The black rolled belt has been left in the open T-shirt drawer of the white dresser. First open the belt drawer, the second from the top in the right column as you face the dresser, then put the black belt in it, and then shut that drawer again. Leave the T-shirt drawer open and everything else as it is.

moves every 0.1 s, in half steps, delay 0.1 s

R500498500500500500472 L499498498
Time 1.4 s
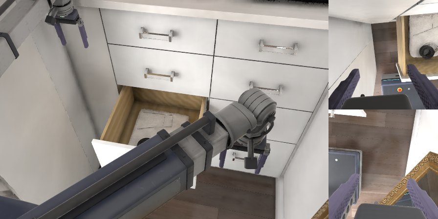C550 R540682352500600500598500479080e519619337 L404682484500600500598500479080e399619460

R508498516503506498500
R520498541510516497500
R534496564514526496500
R543496579516530495500
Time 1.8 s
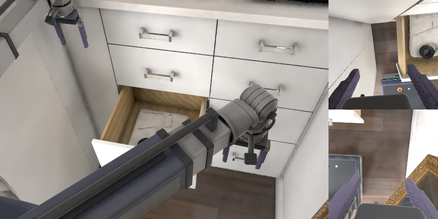C550 R544682359502600505595500469065e522619341 L404682484500600500598500479080e399619460

R547494586519534496500
R547492589520534495500
R546490587521534496500
R545488585522532498500
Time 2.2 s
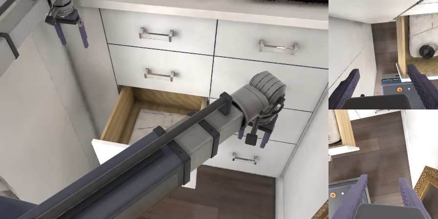C550 R553681377508598517585502448052e529619351 L404682484500600500598500479080e399619460

R547488586522534498500
R547486586522532498500
R546484587523532500500
R545482585523532503500
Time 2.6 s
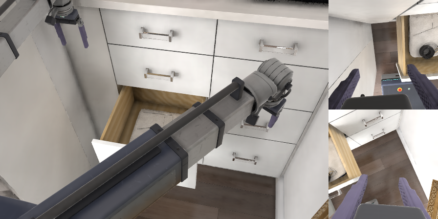C550 R563679395513595529571512430052e535619360 L404682484500600500598500479080e399619460

R545482582524532504500
R546480584524530504500
R546478584524530504500
R546476587525530506500
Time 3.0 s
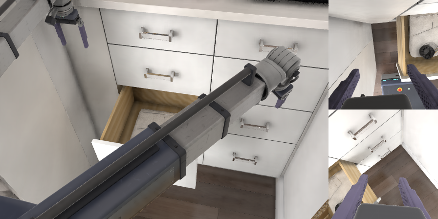C550 R573675413518589541553526419052e543619370 L404682484500600500598500479080e399619460

R539478577522526505500
R534480564519522505500
R522484540514514503500
hold
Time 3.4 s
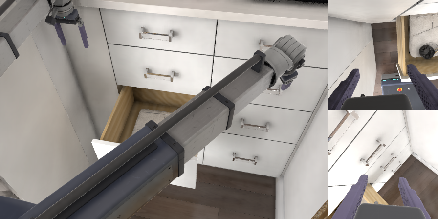C550 R580672426522584549539538416052e548619378 L404682484500600500598500479080e399619460

hold
hold
hold
hold
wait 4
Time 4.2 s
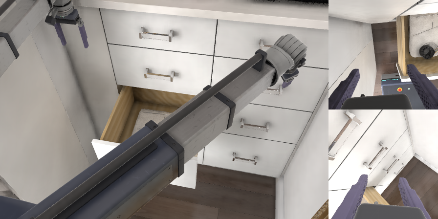C550 R580672426522584550539539417052e548619378 L404682484500600500598500479080e399619460

R497500499 L498502501
R497508499e497512499 L498510501e500512500
R497516499e497520499 L499518498e500520500
R499524498e500528500 L499526498e500528500
R499532498e500536500 L499534498e500536500
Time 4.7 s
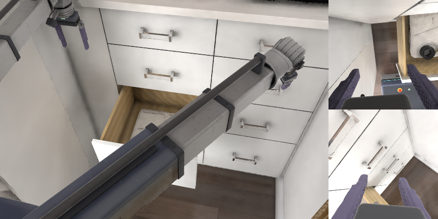C550 R580675426522584550539539417052e548623378 L404685484500600500598500479080e399623460

R499540498e500542500 L500540500e500542500
R500546500e500544504 L499548498e500544500
R500552500e501546506 L499554498e500546500
R499556498e502548508 L499558498e500548500
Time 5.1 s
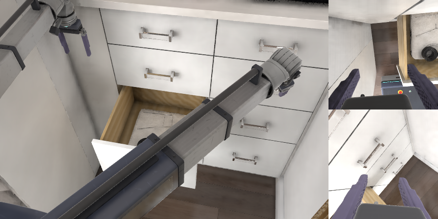C550 R580685426522584549539539416052e548632378 L404695484500600500598500479080e399632460

R497554499e500548504 L498558501e500548500
R497554499e499548503 L497558499e500548500
R499552498e500546500 L499556498e500546500
R499554498e500548500 L499560498e500548500
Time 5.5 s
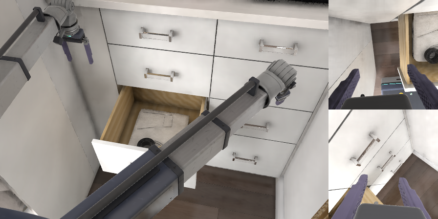C550 R580695426522585548539538416052e548642379 L404705484500600500598500479080e399642460

R499552498e500548500 L500558500e500548500
R499552498e498546501 L499558498e500546500
R499552498e500546500 L499558498e500546500
R499552498e500546500 L499558498e500546500
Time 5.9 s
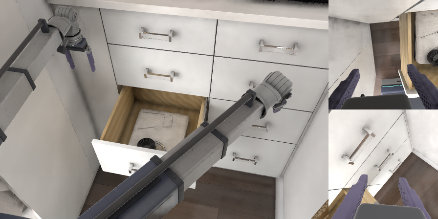C550 R580705426522585548539538416052e548652379 L404715484500600500598500479080e399652460

R499552498e499546503 L498558501e500546500
R499552498e499546503 L498560501e500546500
R500552500e499546503 L499560498e500546500
R498550501e498546501 L499556498e499546498
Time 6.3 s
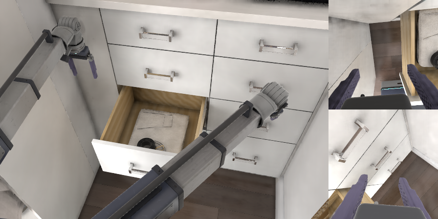C550 R580715426522585548538538416052e548662379 L404725485500600500598500479080e399662460

R497550499e498546501 L499558498e500546500
R499550498e498546501 L500556500e500546500
R499550498e500546500 L499556498e500546500
R499552498e501546502 L499556498e500546500
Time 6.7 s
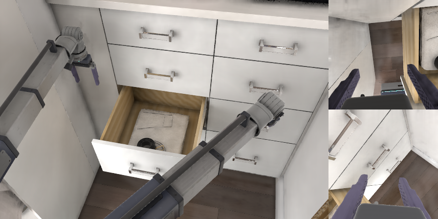C550 R580725426522585549539538416052e548672379 L404735484500600500598500479080e399672460

R499554498e501548502 L499560498e500548500
R500552500e501546502 L498558501e500546500
R500552500e499548503 L498558501e500548500
R499552498e498546501 L499558498e500546500
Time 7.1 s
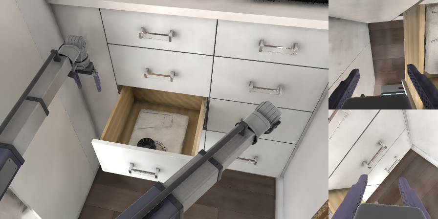C550 R580734426522585548539538416052e548679379 L404743485500600500598500479080e399679460

R499552498e498546501 L499558498e499546498
R499552498e498546501 L499558498e500546500
R500552500e498548501 L500558500e500548500
R499550498e498548501 L500558500e500548500
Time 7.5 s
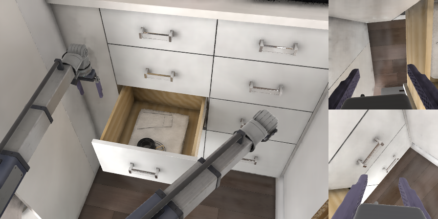C550 R580745426522585548539538416052e548692379 L404755484500600500598500479080e399692460

R497550499e497546499 L500556500e500546500
R497546499e496548498 L499552498e500548500
R500540500e497548495 L499546498e499548498
R500530500e497538495 L499536498e500538500
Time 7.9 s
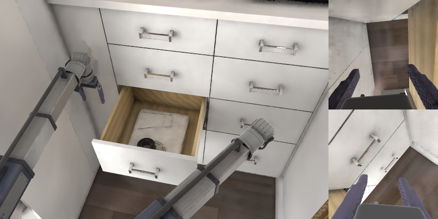C550 R580755426522584549539539416052e548702378 L404765484500600500598500479080e399702460

R499520498e499524498 L500522500e500524500
R499510498e498512501 L498510501e500512500
hold
hold
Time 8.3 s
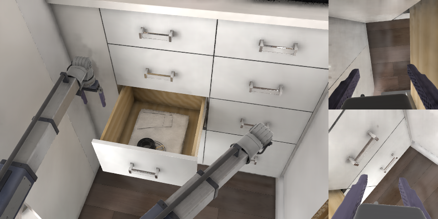C550 R580758426522584550539539417052e548705378 L404768485500600500598500479080e399705460

L499498498
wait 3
R500488512511506503500
R504478526520510506500
R506470534527514509500
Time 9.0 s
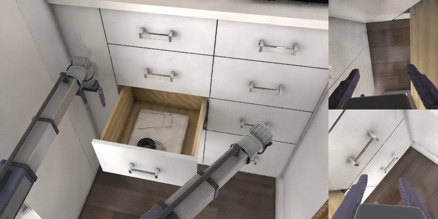C550 R580757427522583551537541417052e548705378 L404768484500600500598500479080e399705460

R508464537531514512500
R507458538531514512500
R508456540533514513500
R506454541532514514500
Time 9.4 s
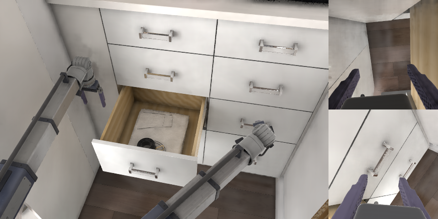C550 R582750435522571567524562426052e549705377 L404768484500600500598500479080e399705460

R507452538533512515500
R507450538533510515500
R507448538533510515500
R506448541531510516500
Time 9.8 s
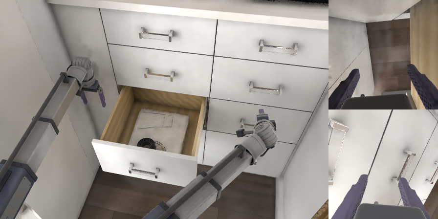C550 R584741443521557579511579440052e551705377 L404768484500600500598500479080e399705460

R505446544532508518500
R507446547532508518500
R509448553528506516500
R511466561518504510500
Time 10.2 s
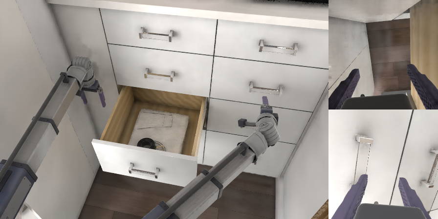C550 R585731453521541589496591459052e554705382 L404768484500600500598500479080e399705460

R515486568507502508500
R513498560
R507500542498500501500
R502498520
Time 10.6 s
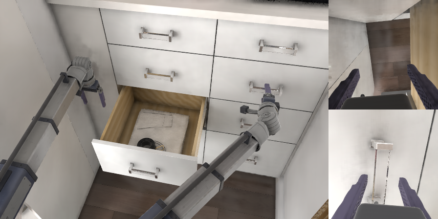C550 R588729465520538590492593463052e558705392 L404768485500600500598500479080e399705460

hold
hold
R499496498500500500460
R500496500500500500460
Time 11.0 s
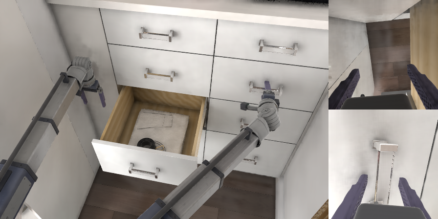C550 R588729467520538590492593463052e558705393 L404768484500600500598500479080e399705460

R498496501500500500460
R497498499500500500460
R499498498500500500460
R499496498
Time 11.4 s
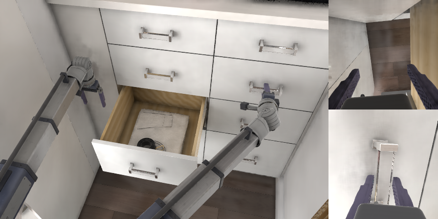C550 R588730467520538590492592463026e558705393 L404768484500600500598500479080e399705460

hold
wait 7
R498496485
R494496471
R488496446
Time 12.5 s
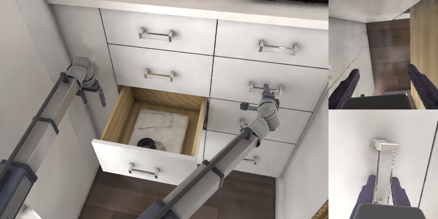C550 R588730466520538590492593463025e557705392 L404768485500600500598500479080e399705460

R484496428
R480496405
R478496394
R476496388
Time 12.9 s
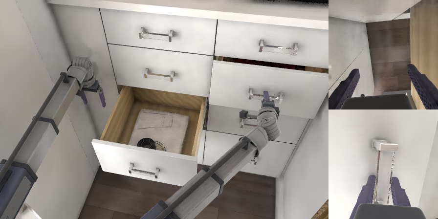C550 R585730453520538590492593463025e553705377 L404768485500600500598500479080e399705460

R475496386
R475496386
R475496386
R475496386
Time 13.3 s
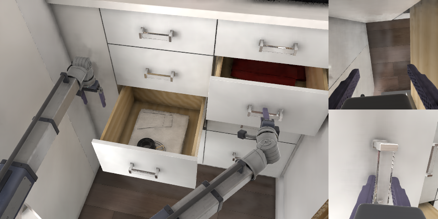C550 R580730431519538591492593463025e547705357 L404768485500600500598500479080e399705460

R475496386
R476496388
R478496394
R480496409
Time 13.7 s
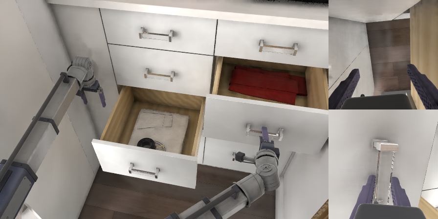C550 R575730409519538591492593463025e541705337 L404768485500600500598500479080e399705460

R483496426
R488496446
R491496461
R495496480
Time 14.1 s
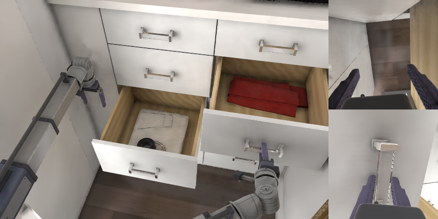C550 R573730396519538590492592463025e537705328 L404768485500600500598500479080e399705460

R498496489
hold
hold
R499496498500500500500
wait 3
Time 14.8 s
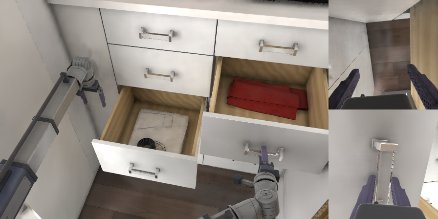C550 R572730394519538590492592463025e537705327 L404768484500600500598500479080e399705460

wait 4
R499496498500500500521
hold
hold
hold
R497498499
hold
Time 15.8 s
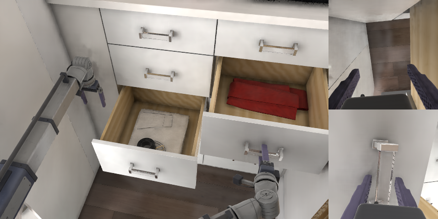C550 R572729394520538590492593463047e537705327 L404768484500600500598500479080e399705460

R493498497501498502500
R474490481506494506500
R448484461510490513500
R419478448511484519500
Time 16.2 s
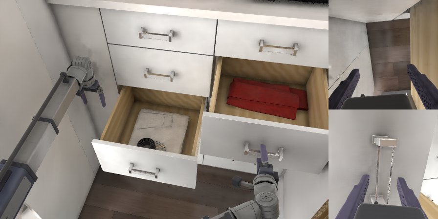C550 R567728390515536592489593466046e535705323 L404768484500600500598500479080e399705460

R401480452510480524500
R388494474502478527500
R381512500493478527500
R383526524486480523500
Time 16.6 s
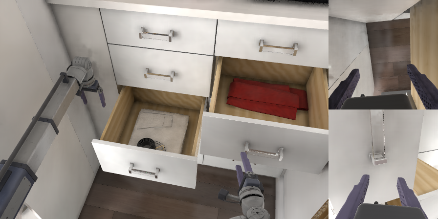C550 R546727385495534594477591465046e525705317 L404768484500600500598500479080e399705460

R387532538480482521500
R392532549480484517500
R400530556481488514500
R402528562481490511500
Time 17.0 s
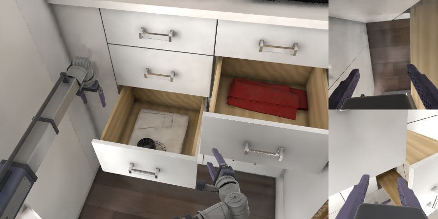C550 R523734394481545587470582451046e514705327 L404768484500600500598500479080e399705460

R407526566483494510500
R412526570483496506500
R416528574481496504500
R420534577479498504500
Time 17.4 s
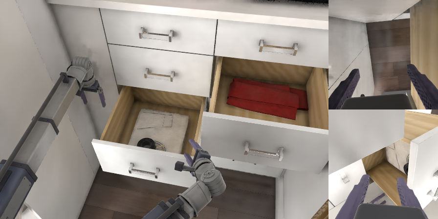C550 R505740409475555580468573440046e503705341 L404768484500600500598500479080e399705460

R423538577477500500500
R427544577474500495500
R433548578471500494500
R439552577465502493500
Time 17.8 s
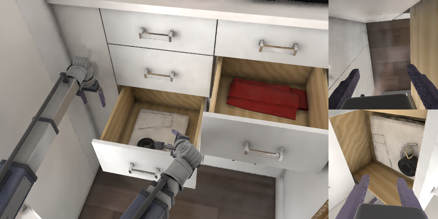C550 R490749425476569568469561427046e492705361 L404768484500600500598500479080e399705460

R442552570464504491500
R447550563462504488500
R451546553462504488500
R455542546460504489500
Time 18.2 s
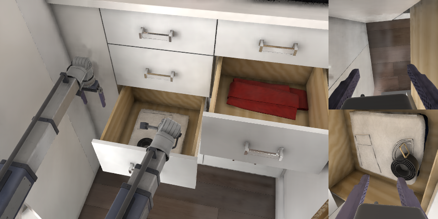C550 R479759438484586548471543414046e481705384 L404768484500600500598500479080e399705460

R458536539460504489500
R463530532460504489500
R464524526462502488500
R466518525462502488500
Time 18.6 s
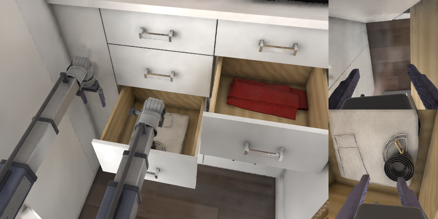C550 R471766446492597523471520406046e471705406 L404768485500600500598500479080e399705460

R468512524464502487500
R473506521470504490500
R479500512479502492500
R489498505489500497500
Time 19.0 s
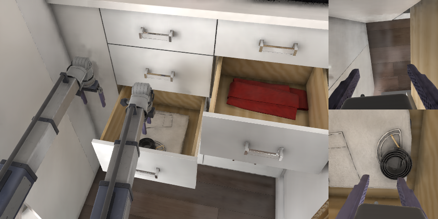C550 R466768450500600502470502405046e463705424 L404768485500600500598500479080e399705460

R498498501496500500500
hold
R500498500
hold
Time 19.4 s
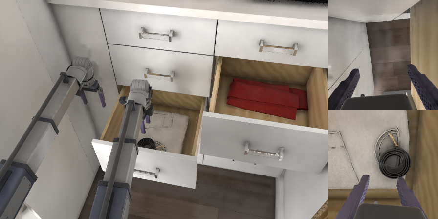C550 R465768450500600500470500405046e462705425 L404768485500600500598500479080e399705460

R499502498 L499502498
R499514498e499518498 L500514500e500518500
R500532500e499532498 L500532500e500532500
R500548500e500544500 L502548499e500544500
R502558499e499548498 L501558497e499548498
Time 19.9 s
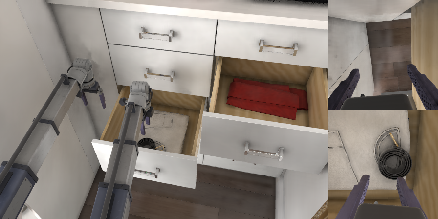C550 R465773450500600500470500405046e462711425 L404773485500600500598500479080e399711460

R501558497e499546498 L501558497e500546500
R499558498e499546498 L499556498e500546500
R500558500e499548498 L500558500e500548500
R500554500e500548500 L500554500e500548500
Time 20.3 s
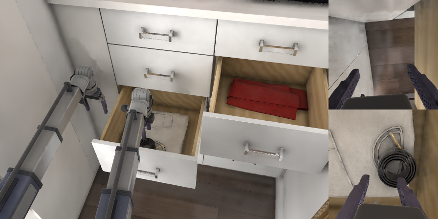C550 R465783450500600500470500405046e462721425 L404783484500600500598500479080e399721460

R500542500e500544500 L500540500e500544500
Re499526498 L499522498e500526500
hold
hold
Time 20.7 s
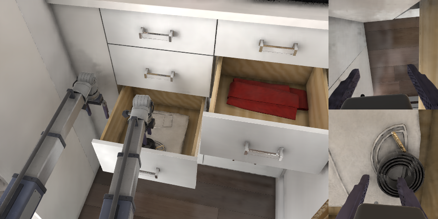C550 R465790450500600500470500405046e462727425 L404790484500600500598500479080e399727460

L500496500
hold
hold
R505498497
R507498496
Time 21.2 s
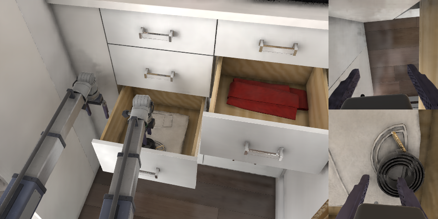C550 R465790450500600500470500405046e463727425 L404790485500600500598500479080e399727460

R505498497
R502498499
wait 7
R500500500 L500500500
hold
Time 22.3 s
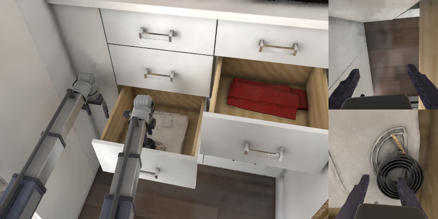C550 R466790450500600500470500405046e463727425 L404790485500600500598500479080e399727460

R500502500 L501502497
R502504499 L501502497
R501506497 L499506498
R499506498 L500506500
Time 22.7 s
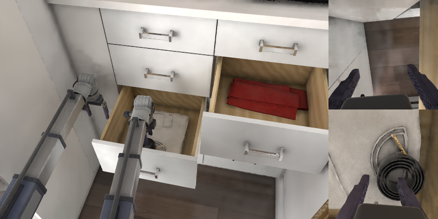C550 R466791450500600500470500405046e463728425 L404791484500600500598500479080e399728460

R499506498 L500506500
R500506500 L500506500
R500508500 L500508500
R500508500 L499508498
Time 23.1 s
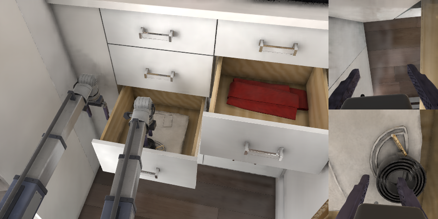C550 R466793450500600500470500405046e463730425 L404793485500600500598500479080e399730460

R500508500 L499508498
R499508498 L499508498
R499508498 L500508500
R500506500 L502506499
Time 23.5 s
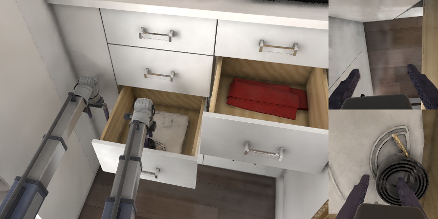C550 R466795450500600500470500405046e463732425 L404795484500600500598500479080e399732460

R500504500 L502504499
R502504499 L500504500
R501504497 L500504500
L499502498
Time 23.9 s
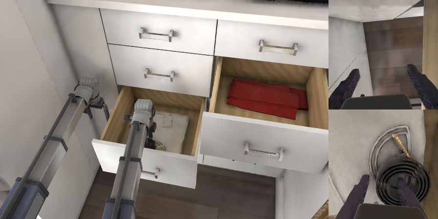C550 R466797450500600500470500405046e463734425 L404797485500600500598500479080e399734460

R500500500 L499500498
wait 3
R499498498500500500460
R499498498500500500460
R499498498500500500460
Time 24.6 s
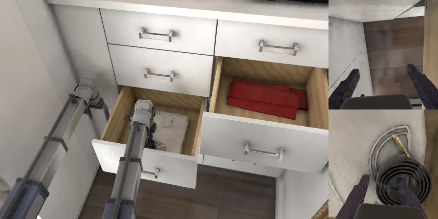C550 R466797450500600500470500405046e463734425 L404797484500600500598500479080e399734460

hold
R500498500502500499462
hold
hold
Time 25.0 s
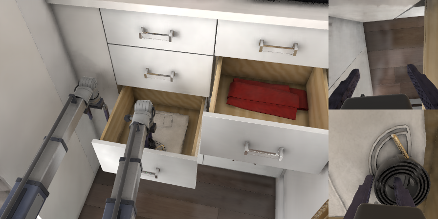C550 R466797450500600500470500405034e463734425 L404797484500600500598500479080e399734460

hold
R500498500500500500500
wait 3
R499496498 L502494499
R499490498 L502490499
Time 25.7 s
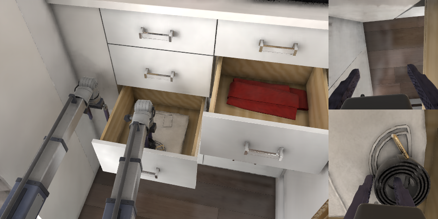C550 R466797450500600500470500405034e463734425 L404797484500600500598500479080e399734460

R501482497e500484500 L500482500e500484500
R502474499e501478502 L499474498e500478500
R500466500e501470502 L499468498e500470500
R500460500e501464502 L499462498e500464500
